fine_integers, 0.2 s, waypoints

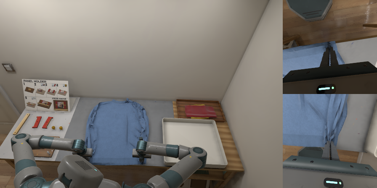R 462 -224 30, 14 0 -99, -1 -100 0, 3. L 446 181 31, 14 0 -99, 0 100 0, 5. Base. Camera -168 -234 1349, 71 3 -70, 5 -100 2
46159,-22425,2976,31299,-97,2161,345,44570,18085,3064,4,30007,-16,469,0,0,0

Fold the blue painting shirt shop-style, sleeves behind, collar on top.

46145,-22422,2992,31296,-96,2156,4345,44591,18141,3086,6,30011,-6,4469,8,4,0
